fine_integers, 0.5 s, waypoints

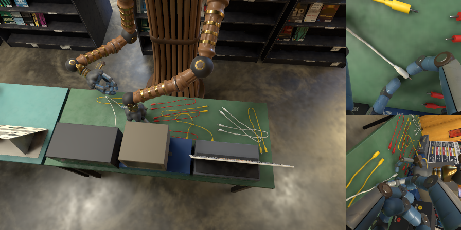R 455 -334 951, 32 86 -40, 87 -10 49, 0, tips 0 15 156, 18 1 179, 0 -24 111, -17 0 179. L 586 -181 810, 0 0 -100, -84 55 0, 26, tips 0 23 163, 144 0 160, 0 -23 163, -146 0 158. Base. Camera 1098 121 2061, -41 -6 -91, -9 100 -3
45466,-33373,95131,-15005,-18342,-14717,0,0,1516,15625,1760,57,17858,-6,-2380,11113,-1732,23,17881,58638,-18119,80981,14951,-27627,-23,2595,0,2286,16321,14354,-17,15982,-43,-2269,16311,-14592,24,15766,0,0,0

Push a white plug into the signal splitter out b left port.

45471,-33341,95132,-15028,-18347,-14705,0,0,1939,14949,1775,50,17853,-7,-2571,11310,-1793,74,17873,58625,-18038,79908,14959,-27630,17,2612,0,2302,16333,14731,-15,15609,-43,-2298,16330,-14605,25,15789,2,1,1
